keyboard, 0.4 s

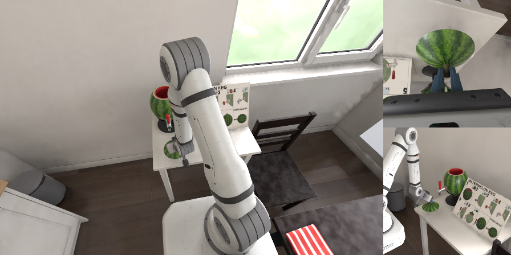R -95 722 487, -30 77 56, -88 0 -47, 12. Base. Head -10 50. Camera 837, 0 77 64, 100 0 0

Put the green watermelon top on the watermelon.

> d3 r65 s8 x4
